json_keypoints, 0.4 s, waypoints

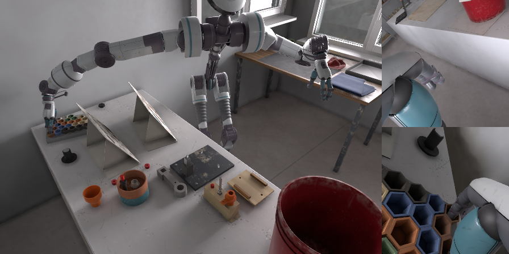R 95 -1098 54, -1 -18 -98, 100 -3 0, 59, tips 21 4 153, 21 112 155, 9 55 89. L 490 436 317, 0 0 -100, -100 0 0, 119, tips 21 14 152, 30 -130 154, 6 -130 154. Base. Camera 1618 -494 1028, -79 15 -59, 21 98 -2
{"right": {"points": [95.8, -1075.9, 172.0, 55.8, -1096.8, 54.1, 134.5, -1099.4, 54.1], "thumb": [20.9, 4.3, 153.3], "index": [21.5, 111.8, 154.8], "middle": [8.9, 55.0, 88.6]}, "left": {"points": [489.8, 436.1, 437.3, 420.2, 436.2, 317.4, 559.2, 436.1, 317.3], "thumb": [21.4, 13.5, 151.9], "index": [29.9, -129.6, 153.6], "middle": [5.8, -130.1, 154.5]}, "base": [0.0, 0.0, 0.000]}

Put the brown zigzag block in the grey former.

{"right": {"points": [92.1, -1043.6, 240.0, 52.3, -1064.4, 122.0, 130.5, -1066.9, 122.0], "thumb": [21.0, 3.9, 153.3], "index": [21.4, 111.6, 154.8], "middle": [8.9, 54.6, 92.2]}, "left": {"points": [489.7, 436.8, 437.2, 420.1, 436.8, 317.2, 559.1, 436.7, 317.2]}, "base": [0.1, 0.0, 0.000]}
